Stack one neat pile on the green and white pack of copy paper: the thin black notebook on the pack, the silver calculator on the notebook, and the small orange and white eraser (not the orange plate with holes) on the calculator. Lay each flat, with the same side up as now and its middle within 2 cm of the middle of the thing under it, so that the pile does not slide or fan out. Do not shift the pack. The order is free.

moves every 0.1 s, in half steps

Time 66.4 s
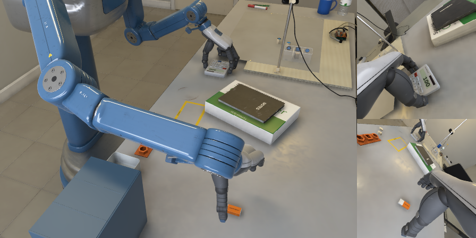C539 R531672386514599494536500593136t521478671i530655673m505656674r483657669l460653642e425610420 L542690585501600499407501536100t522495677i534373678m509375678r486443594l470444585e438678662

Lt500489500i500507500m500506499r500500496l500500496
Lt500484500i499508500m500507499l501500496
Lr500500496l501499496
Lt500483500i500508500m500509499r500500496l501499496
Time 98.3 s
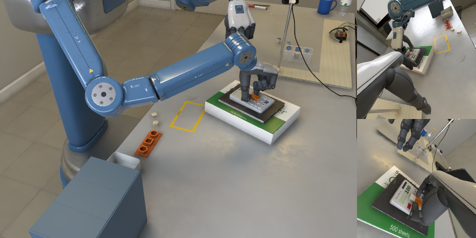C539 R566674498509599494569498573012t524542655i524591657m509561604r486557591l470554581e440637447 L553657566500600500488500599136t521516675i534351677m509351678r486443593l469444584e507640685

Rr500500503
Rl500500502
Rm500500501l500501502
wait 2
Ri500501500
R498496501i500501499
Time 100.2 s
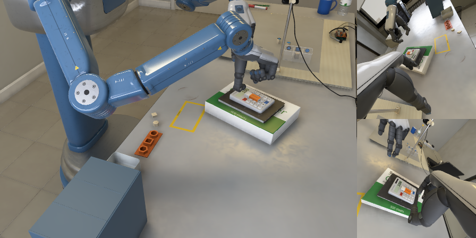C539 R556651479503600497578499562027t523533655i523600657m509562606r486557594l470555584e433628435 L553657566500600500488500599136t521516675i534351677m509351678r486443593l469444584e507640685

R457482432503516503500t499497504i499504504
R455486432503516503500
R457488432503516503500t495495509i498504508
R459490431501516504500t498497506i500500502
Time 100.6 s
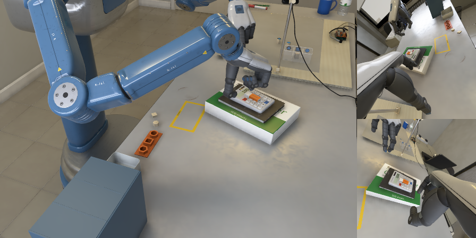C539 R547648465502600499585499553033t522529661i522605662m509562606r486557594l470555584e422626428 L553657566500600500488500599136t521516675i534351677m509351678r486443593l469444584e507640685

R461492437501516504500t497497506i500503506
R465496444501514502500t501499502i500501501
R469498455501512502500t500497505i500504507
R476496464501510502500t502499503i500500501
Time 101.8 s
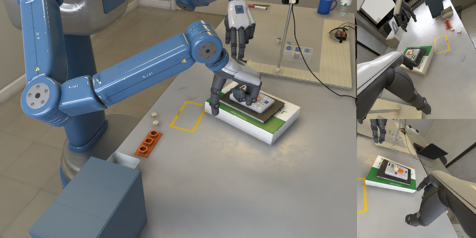C539 R537647448500600500592500540069t521505676i521629678m509562606r486557594l470555584e409623422 L553657566500600500488500599136t521516675i534351677m509351678r486443593l469444584e507640685

Rt500489500i500510500
R499496504t500489500i500510500
Rt500490499i500510499
Rt500491499i500509499
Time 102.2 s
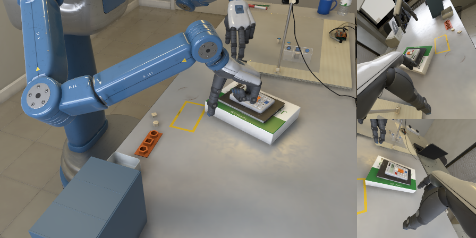C539 R537647449500600500592500540091t522490676i521643678m509562606r486557594l470555584e409623422 L553657566500600500488500599136t521516675i534351677m509351678r486443593l469444584e507640685

Rt500494499
hold
hold
hold
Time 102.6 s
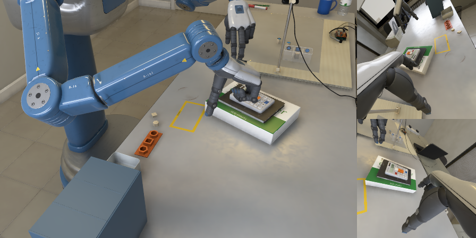C539 R537647449500600500592500540099t521484675i521648676m509562606r486557594l470555584e409623422 L553657566500600500488500599136t521516675i534351677m509351678r486443593l469444584e507640685

hold
hold
hold
hold
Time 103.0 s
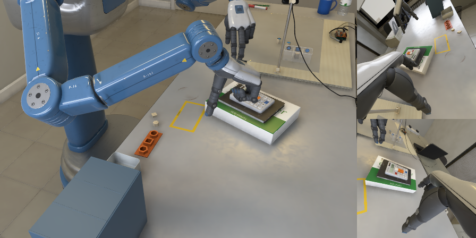C539 R537647449500600500592500540099t521484675i521648676m509562606r486557594l470555584e409623422 L553657566500600500488500599136t521516675i534351677m509351678r486443593l469444584e507640685

hold
hold
hold
hold
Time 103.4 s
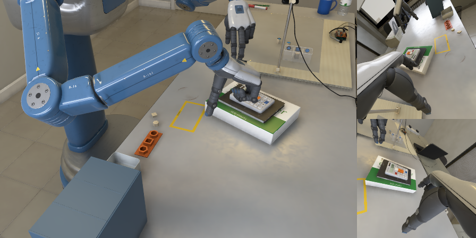C539 R537647449500600500592500540099t521484675i521648676m509562606r486557594l470555584e409623422 L553657566500600500488500599136t521516675i534351677m509351678r486443593l469444584e507640685

done
